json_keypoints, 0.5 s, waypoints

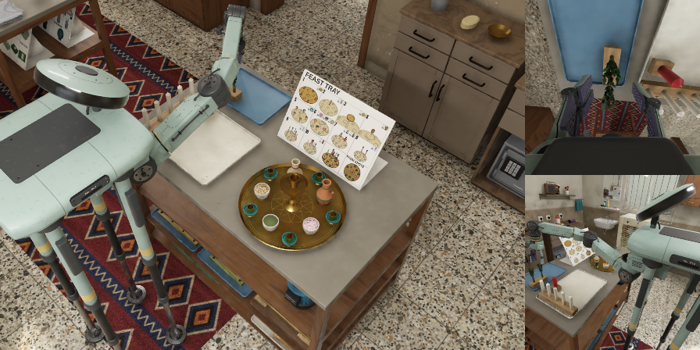R 856 185 991, -2 13 -99, -99 -14 1, 65. Base. Camera -315 -1086 2377, 46 43 -78, 69 -73 1
{"arm": {"points": [859.0, 168.6, 1109.5, 898.1, 190.8, 990.4, 813.9, 178.9, 990.9]}, "base": [0.0, 0.0, 0.000]}

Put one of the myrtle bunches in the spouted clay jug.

{"arm": {"points": [859.5, 169.9, 1034.8, 893.2, 191.3, 915.7, 820.0, 180.9, 916.1]}, "base": [0.0, -0.1, 0.000]}
